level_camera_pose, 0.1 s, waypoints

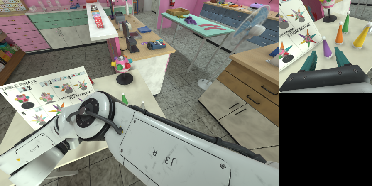R -300 500 176, 15 50 85, 98 0 -17, 59. Base. Head -20 52. Camera 1398, 0 79 62, 100 0 0
R425625294515550585598500483059 B500500500 E500500

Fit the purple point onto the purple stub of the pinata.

E500499
